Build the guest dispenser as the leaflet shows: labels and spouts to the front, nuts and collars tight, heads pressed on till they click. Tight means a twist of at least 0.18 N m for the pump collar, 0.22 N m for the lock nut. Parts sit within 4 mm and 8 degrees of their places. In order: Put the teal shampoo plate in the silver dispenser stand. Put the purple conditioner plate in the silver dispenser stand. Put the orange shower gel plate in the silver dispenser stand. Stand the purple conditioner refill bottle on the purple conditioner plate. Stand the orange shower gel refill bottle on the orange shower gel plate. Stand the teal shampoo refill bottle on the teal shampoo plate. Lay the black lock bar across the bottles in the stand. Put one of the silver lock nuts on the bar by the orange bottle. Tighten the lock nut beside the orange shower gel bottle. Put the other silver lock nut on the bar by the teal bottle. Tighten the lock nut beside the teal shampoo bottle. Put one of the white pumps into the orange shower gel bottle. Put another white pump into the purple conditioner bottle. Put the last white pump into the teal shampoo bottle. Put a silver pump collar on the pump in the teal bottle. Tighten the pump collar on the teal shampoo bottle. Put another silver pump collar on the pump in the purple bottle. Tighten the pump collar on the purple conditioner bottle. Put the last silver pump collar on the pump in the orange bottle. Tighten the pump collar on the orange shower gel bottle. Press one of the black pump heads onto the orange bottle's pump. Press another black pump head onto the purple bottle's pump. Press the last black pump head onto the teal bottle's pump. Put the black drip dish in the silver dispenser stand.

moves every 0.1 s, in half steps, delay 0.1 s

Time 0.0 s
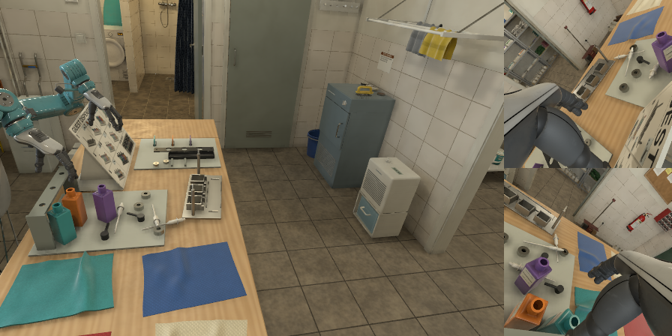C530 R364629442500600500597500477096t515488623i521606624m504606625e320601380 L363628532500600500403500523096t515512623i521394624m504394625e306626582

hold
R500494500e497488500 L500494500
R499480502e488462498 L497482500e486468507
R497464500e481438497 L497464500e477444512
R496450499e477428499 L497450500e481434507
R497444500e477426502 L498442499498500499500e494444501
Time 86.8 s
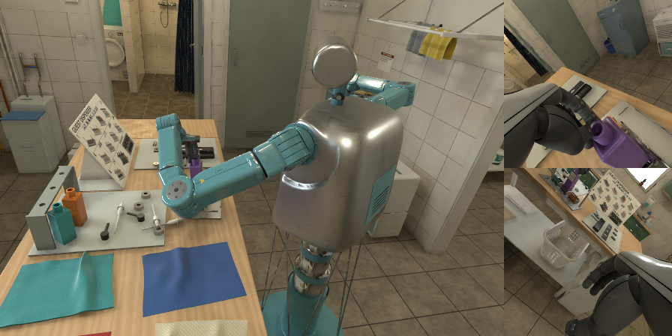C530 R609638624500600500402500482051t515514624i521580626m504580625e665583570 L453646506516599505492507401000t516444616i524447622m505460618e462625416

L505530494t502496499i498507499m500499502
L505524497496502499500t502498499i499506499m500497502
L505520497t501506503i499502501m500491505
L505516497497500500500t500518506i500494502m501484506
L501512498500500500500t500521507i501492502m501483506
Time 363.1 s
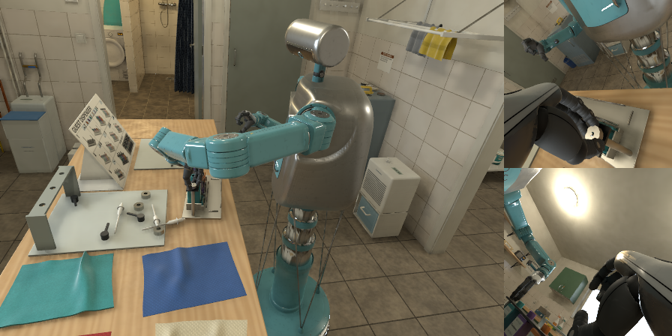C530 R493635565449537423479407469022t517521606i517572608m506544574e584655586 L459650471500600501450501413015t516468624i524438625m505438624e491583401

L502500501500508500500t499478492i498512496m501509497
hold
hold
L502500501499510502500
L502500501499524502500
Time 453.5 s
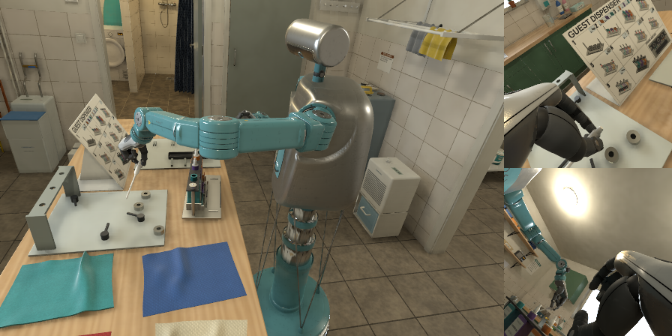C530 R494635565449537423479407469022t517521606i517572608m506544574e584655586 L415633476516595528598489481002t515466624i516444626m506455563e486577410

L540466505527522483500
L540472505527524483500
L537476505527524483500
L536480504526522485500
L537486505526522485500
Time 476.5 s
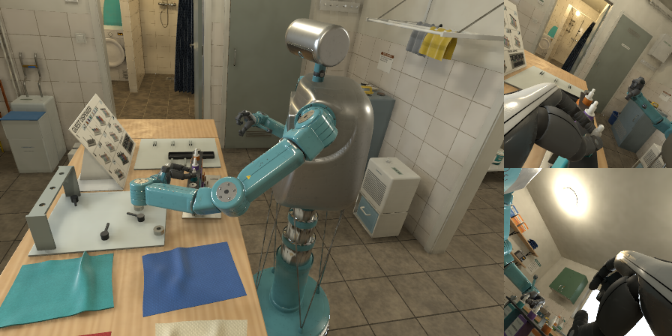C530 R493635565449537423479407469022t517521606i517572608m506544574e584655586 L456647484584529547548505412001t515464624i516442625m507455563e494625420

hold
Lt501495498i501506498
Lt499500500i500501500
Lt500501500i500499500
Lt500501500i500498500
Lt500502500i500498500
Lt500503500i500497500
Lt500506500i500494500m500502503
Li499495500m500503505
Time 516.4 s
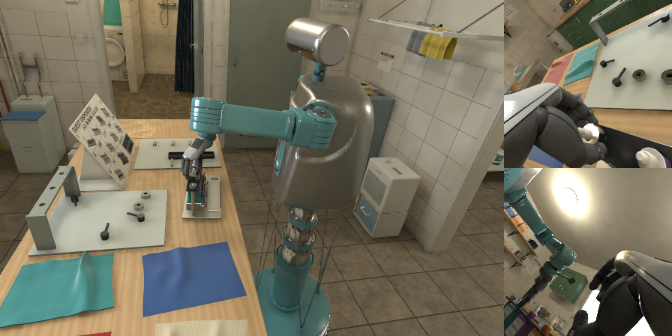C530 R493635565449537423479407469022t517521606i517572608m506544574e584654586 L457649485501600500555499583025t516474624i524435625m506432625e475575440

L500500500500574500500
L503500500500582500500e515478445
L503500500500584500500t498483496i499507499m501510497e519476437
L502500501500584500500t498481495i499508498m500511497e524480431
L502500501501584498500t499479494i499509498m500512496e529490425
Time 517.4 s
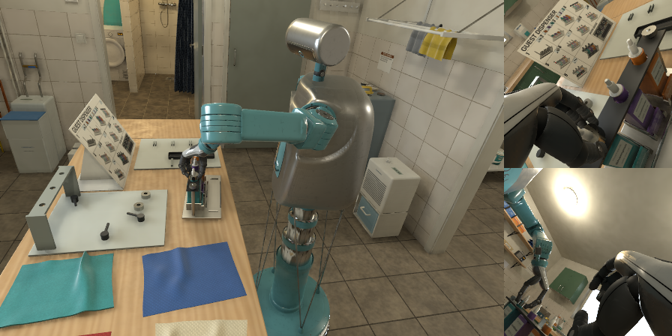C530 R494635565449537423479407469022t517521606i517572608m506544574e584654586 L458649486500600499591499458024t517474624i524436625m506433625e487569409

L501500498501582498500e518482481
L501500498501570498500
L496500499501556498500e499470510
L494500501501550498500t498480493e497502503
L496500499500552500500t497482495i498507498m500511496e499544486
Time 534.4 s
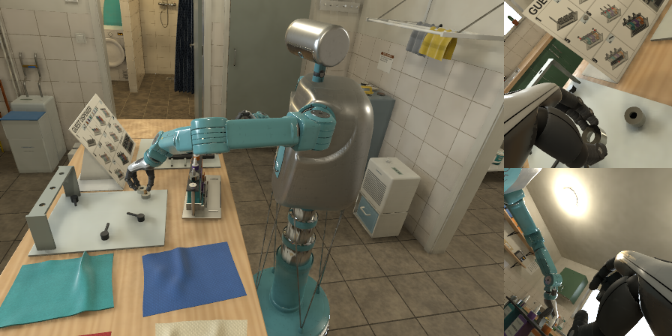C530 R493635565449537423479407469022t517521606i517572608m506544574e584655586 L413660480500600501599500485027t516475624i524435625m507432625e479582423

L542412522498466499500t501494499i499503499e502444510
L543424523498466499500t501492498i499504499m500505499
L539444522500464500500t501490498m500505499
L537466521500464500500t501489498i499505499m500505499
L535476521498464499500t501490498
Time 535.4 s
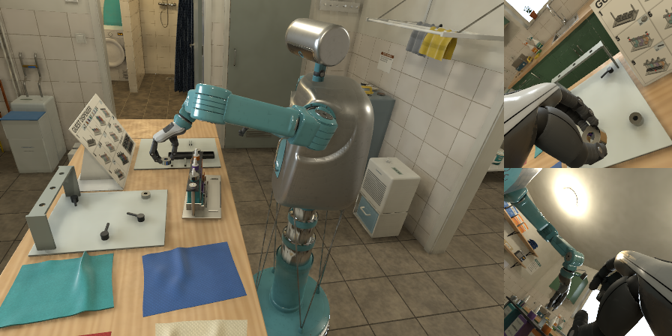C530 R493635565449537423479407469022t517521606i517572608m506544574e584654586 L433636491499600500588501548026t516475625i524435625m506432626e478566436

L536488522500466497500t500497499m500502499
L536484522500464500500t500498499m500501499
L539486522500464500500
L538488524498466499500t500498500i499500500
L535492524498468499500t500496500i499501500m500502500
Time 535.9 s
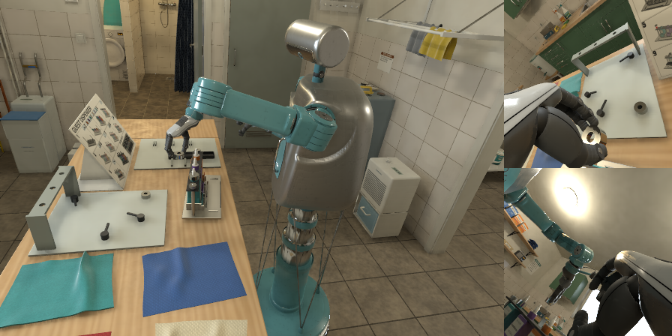C530 R493635565449537423479407469022t517521606i517572608m506544574e584655586 L443633497499600500568500574027t516476624i524435625m506431625e477565446

L535496521500472500500t501495499m500503499
L534504518500480500500
L534510518500488500500t500496499i500502499m500502499
L533518520500494500500t500497499e501506524
L527520517498496499500e500508521
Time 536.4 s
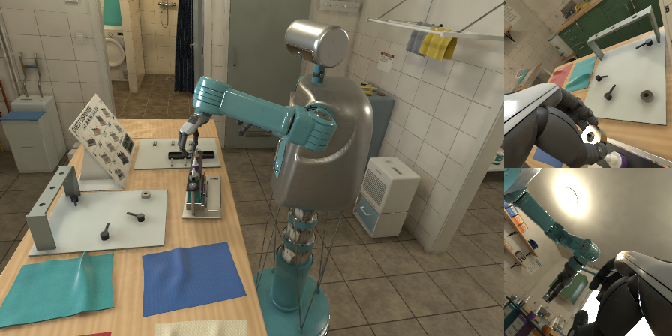C530 R493635565449537423479407469022t517521606i517572608m506544574e584655586 L452634502499600500552500585027t516475624i523435625m506432625e476567455

L517518511e500508516
L508516506501498498500t500494499i500502499m500503499e499508507
L503518503t500491499i500503499m500504499
L502518501500500500500i500504499m500505499
L499514502t500491498
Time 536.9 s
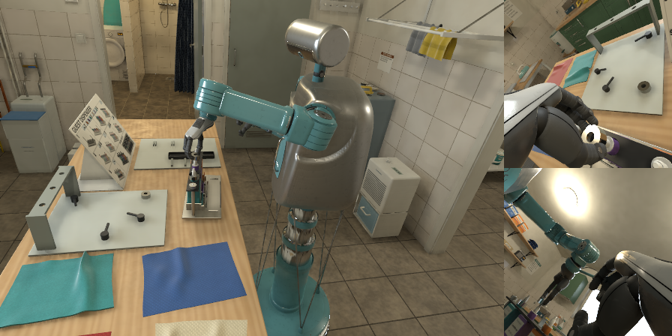C530 R493635565449537423479407469022t517521606i517572608m506544574e584655586 L456638505500600500551500586026t516475624i524435625m506432625e476569459

L500510500t500493499
Lt500495499i499502500m500503499
Lt500496499m500502499
Lt500497499i499501500
hold
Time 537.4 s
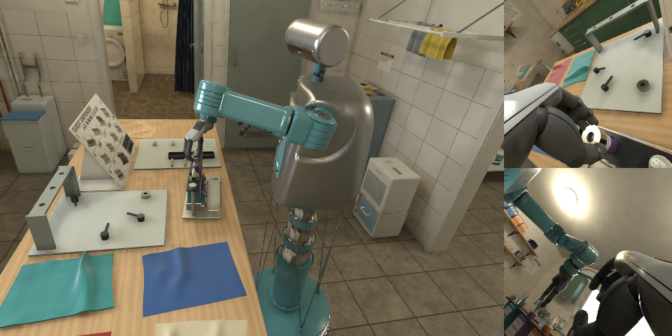C530 R493635565449537423479407469022t517521606i517572608m506544574e584655586 L456640505500600500551500586026t515475624i524435625m506432625e476570459

L499500502t500498500i500501500m500501500
L497504500t501497500m500502500
L497508500t501496500
L497512500t501495499i500502499m500503499
L498516499t500496499
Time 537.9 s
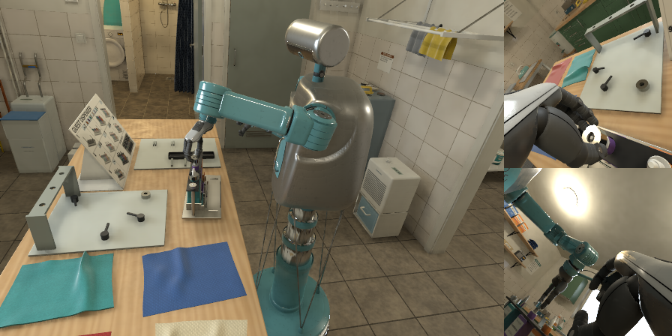C530 R493635565449537423479407469022t517521606i517572608m506544574e584655586 L455641505500600500551500586027t516475625i524435626m506432626e476571459

L498516499t500497499
L498514499i500501500m500502500
L498510499
Lt500495499i500502500m500503499
hold
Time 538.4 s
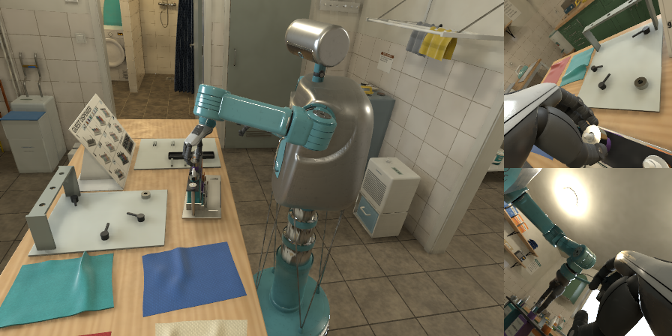C530 R493635565449537423479407469022t517521606i517572608m506544574e584655586 L455645504500600500551500586027t516475624i524435625m506432626e476573460

hold
L502502501t500497500i499501500m500502500
L502504501
L502506501t500498500m500501500
L500506500
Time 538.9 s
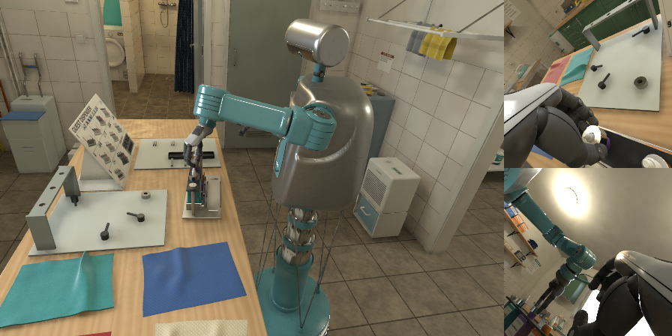C530 R493635565449537423479407469022t517521606i517572608m506544574e584655586 L455645505500600500551500586027t516476625i523435626m506432626e476573460

L500506500
L500504500i500500499
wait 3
Lt500499500
Lm500501500
Lt500501500i500499500m500499500
Lt500501500i500498500m500498500
Lt500502500i500497500m500497500
Lt500503500i500497500m500497500
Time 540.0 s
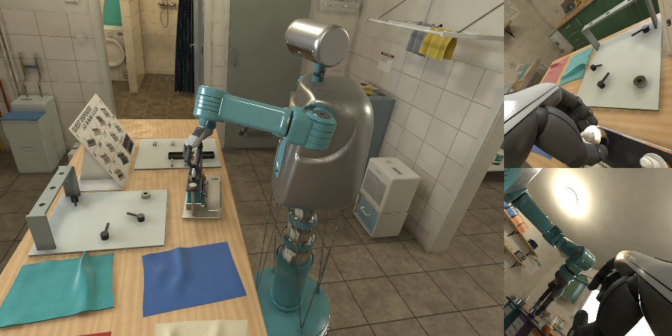C530 R493635565449537423479407469022t517521606i517572608m506544574e584655586 L455646505500600500551500586030t516477625i523434625m506431626e476574460

Lt500505500i500494501m500495500
Lt500503500i500494501
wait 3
Li500499500
L500502500
L504504498
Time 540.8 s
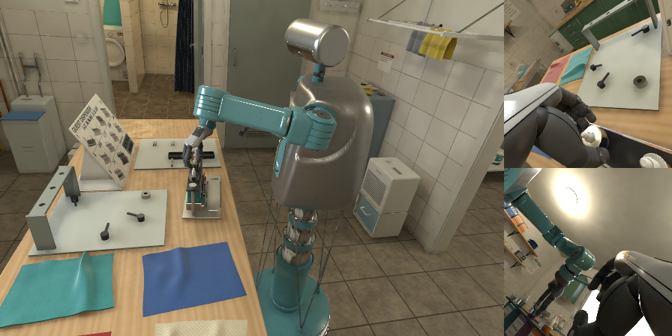C530 R493635565449537423479407469022t517521606i517572608m506544574e584655586 L455646505500600500551500586040t515481625i523426626m506425626e476574460

L507506498
L507506498
L506504499
L504502498
hold
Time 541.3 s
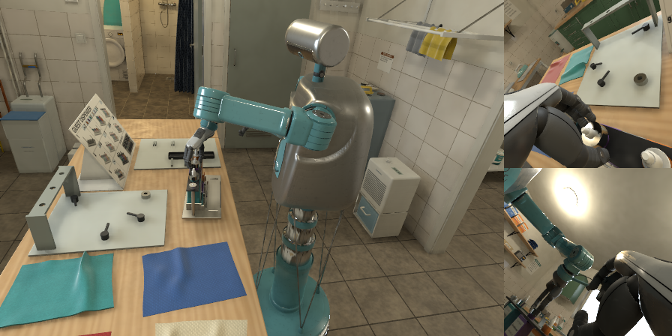C530 R493635565449537423479407469022t517521606i517572608m506544574e584655586 L456647504500600500551500586041t515481625i523426626m506425626e476574460

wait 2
Lt500493500i500506500m500506500
hold
Li500506500m500506500
Li500506499m500506499
Lt500499499i500501499m500506499
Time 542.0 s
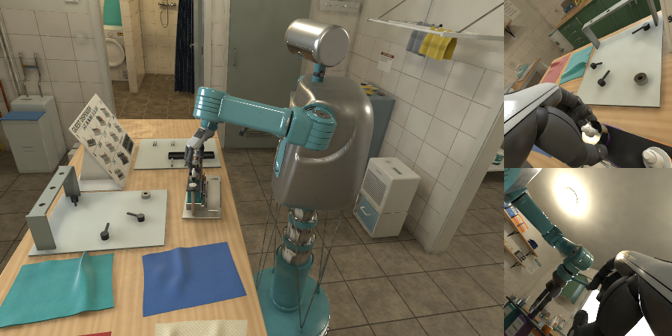C530 R493635565449537423479407469022t517521606i517572608m506544574e584655586 L457648504500600500551500586030t515476625i524430626m506431626e476574459

Lm500506499
Lt500491498i500503499m500502499
Lt501483496i499508499m500504498
hold
Lt501483496i499508498m500507497
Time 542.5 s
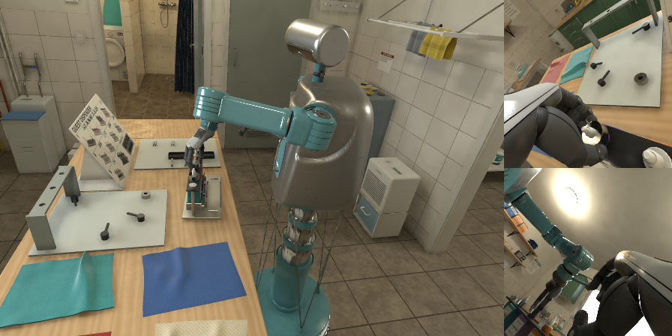C530 R493635565449537423479407469022t517521606i517572608m506544574e584655586 L457648504500600500551500586028t515476624i524432625m507433625e476574459

Lt501483496i499509498m499508497
L500500500500502500500
L500500500500518500500
L500500500500536500500
L500500500500558500500e500476469
L499500502500574500500e500470456
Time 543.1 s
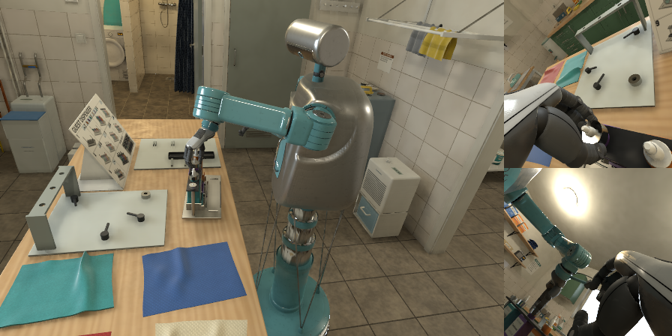C530 R493635565449537423479407469022t517521606i517572608m506544574e584655586 L456648504500600499562501579026t515475624i524432626m506434625e475573458

L499500502500582500500t501482495i499510497e501472446
L500498500500584500500t502480495i498511497m500509497e503480437
L502498501500586500500t502478494i498512497e507478433
L502500504500586500500t502477493m500510496e509482430
L502500504501584498500i499513496e512490427
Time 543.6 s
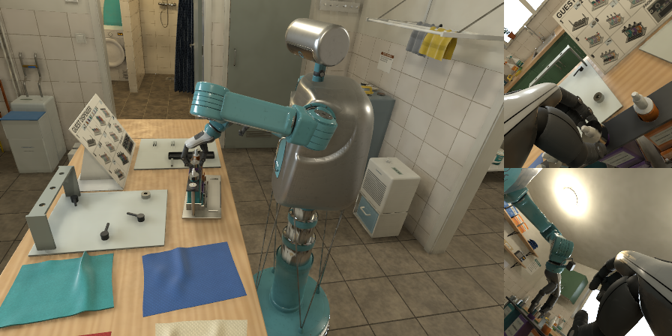C530 R493635565449537423479407469022t517521606i517572608m506544574e584655586 L456648504499600499599501517026t515474624i524432625m506434625e476567444

L503500503501584498500t502480494i499512496m500509496e515494426
L503500503501584498500t503478493i499513496m500510496e518490434
L505500504500584500500e519484446
L503498503500582500500i498512497e517494454
L506498502500578497500e512504461
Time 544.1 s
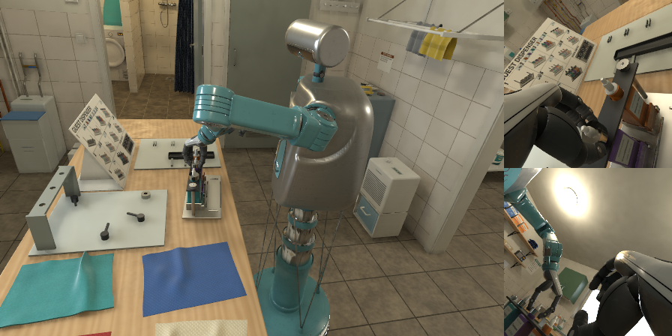C530 R493635565449537423479407469022t517521606i517572608m506544574e584655586 L457648504499600500583501444025t515474624i524433625m506434625e480564426

L506498502501566498500e508496481
L506500502501554498500e505476507
L506500502500544497500e503472518
L505500504498542499500e498500506
L505500504500544500500e494552476
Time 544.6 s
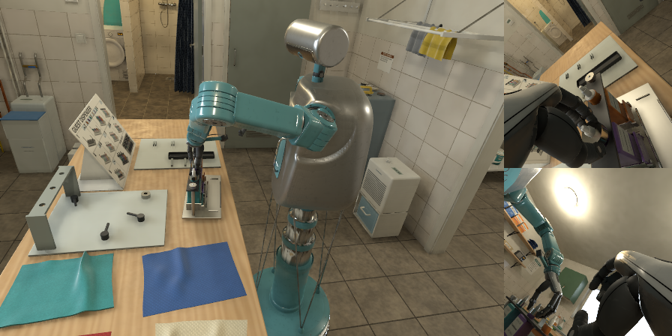C530 R493635565449537423479407469022t517521606i517572608m506544574e584655586 L456648504499600500539500408025t515473624i524432625m506434625e483561423

L506500502501550498500e494588464
L504500501500554497500e494590476
L506500499498564496500
L507500498500576497500
L507502498500584497500
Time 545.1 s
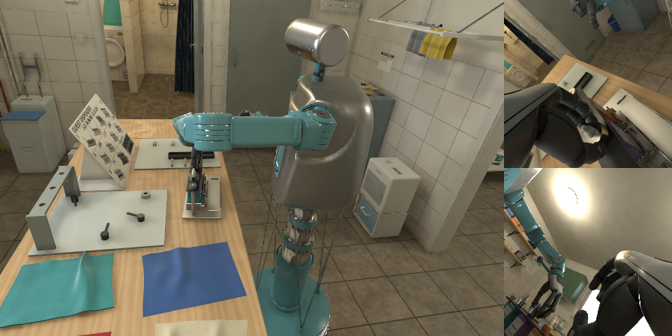C530 R493635565449537423479407469022t517521606i517572608m506544574e584655586 L456648504499600500493500400025t515474624i524433625m506434625e481578419

L507502498498586499500e478532560
L506500499498588499500e478518573
L506500499498588499500e480512580
L506500499498586499500i498513496e483510585
L504500498497586497500e489506588
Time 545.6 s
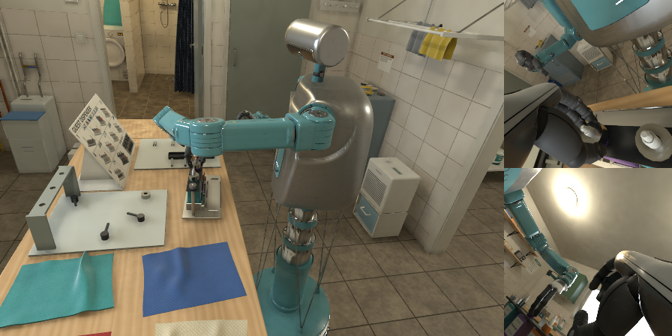C530 R493635565449537423479407469022t517521606i517572608m506544574e584655586 L456648504499600501425500434025t515474624i524433625m506434625e476587434

L503500497496586499500e495502590
L503500497497586500500e501494587
L503500497497586500500t502479494m501508497e504490579
L500500497497586500500e506492570
L500500497497584500500t502478493e508492559
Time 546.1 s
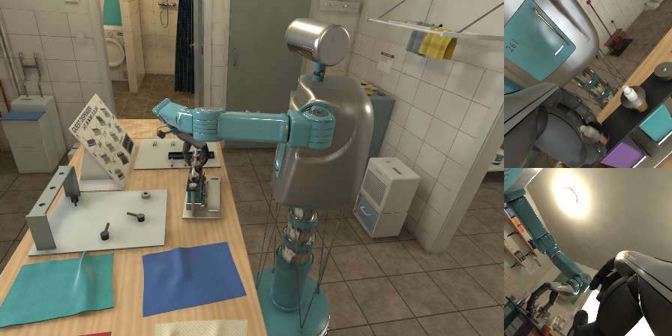C530 R493635565449537423479407469022t517521606i517572608m506544574e584655586 L457648504500600501400500506025t515474624i523433625m506435625e475586456

L500500497497584500500m500508497e508490546
L500500497499574502500e507490532
L500500497499556502500t502479494e505490519
L500500497499532502500t502478494e502492510
Lt502483496i499510498m500505499
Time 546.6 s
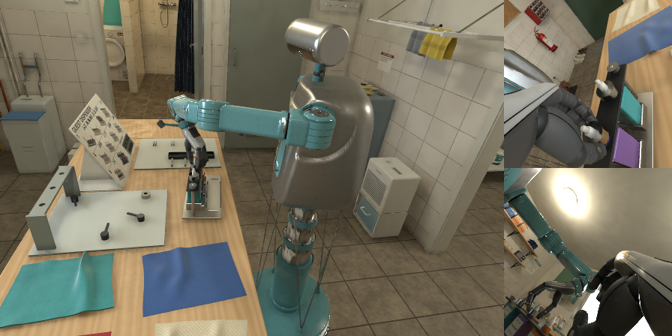C530 R493635565449537423479407469022t517521606i517572608m506544574e584654586 L457648504500600501426500567025t515474624i523433625m506435625e476584466

L498500499498502499500t502481495i499511497m500506498
Lt502478494i499512497m500507498
L501500498500500500500t502477493i498513496m500508497
hold
hold
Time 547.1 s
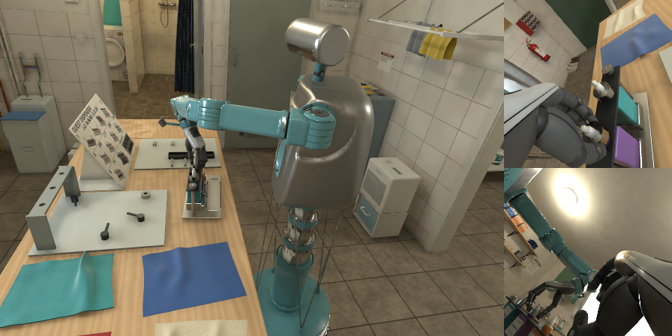C530 R493635565449537423479407469022t517521606i517572608m506544574e584654586 L457648504500600500430500572025t515474624i524433625m507435625e477584467

L498500499t502485496i499508497m500505498
Lt500496500i500502500m500501500
Lt500501500i500499500m500499500
Lt500501500i500499500m500499500
Lt500501500i500498500m500498500
Lt500502500i500497500m500497500
Lt500506500i500494500m500492500
Lt501507499i500494500m500492500
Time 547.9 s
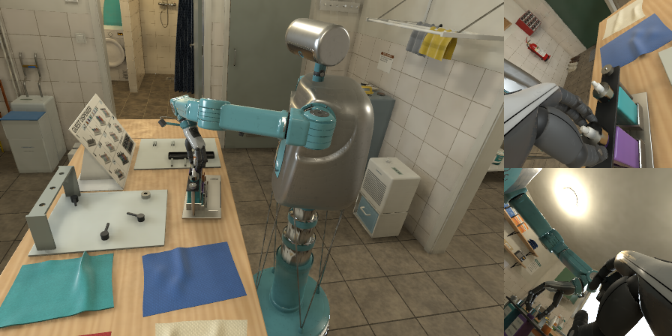C530 R493635565449537423479407469022t517521606i517572608m506544574e584654586 L457648504500600500430500572032t515478625i524430625m507431625e477584467

Lt500504500
hold
L500500500500494500500t500499500i500499500
L500500500500476500500
L500502500500454500500
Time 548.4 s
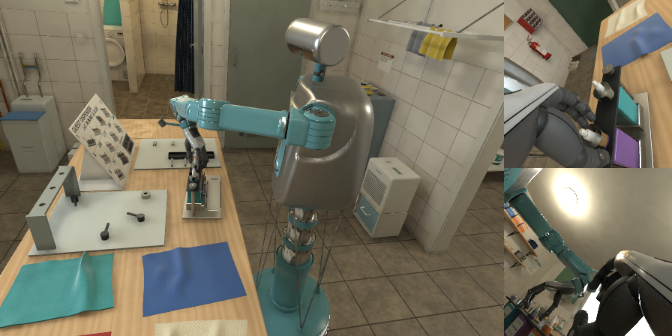C530 R493635565449537423479407469022t517521606i517572608m506544574e584654586 L457648504500600500427500569043t515483625i524425625m507424625e477584467

L498502499500430500500
L500500497500412500500e490508453
L500500497500404500500e489502436
L500500500501402498500e492502423
L500498503503402500500e496500411
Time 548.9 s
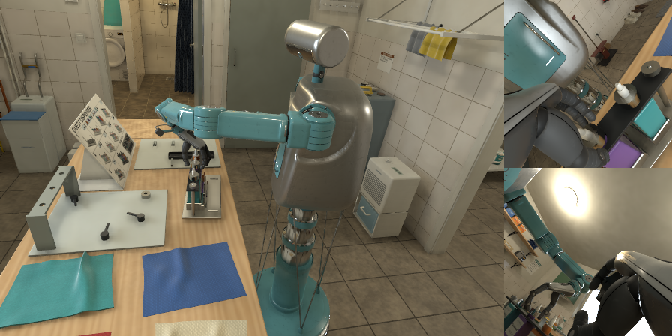C530 R493635565449537423479407469022t517521606i517572608m506544574e584655586 L456648504500600499400500504043t515482624i524424625m507424625e475587458

L502500501502404501500e503498403
L502498501500404500500e508494403
L502498501501402498500e514490402
L500500500503402500500e520484405
L500500500502404501500e524474416
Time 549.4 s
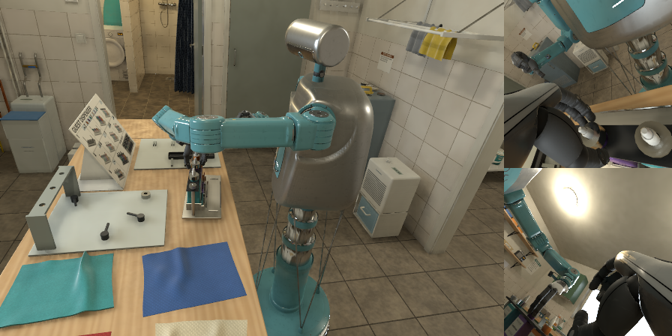C530 R493635565449537423479407469022t517521606i517572608m506544574e584655586 L456648504500600499434499425043t515482624i524424625m507424625e476585434

L503498500502404501500e524462431
L503498503503410500500e521448450
L503498503503426500500
L502500501502440501500
L502500501502448501500
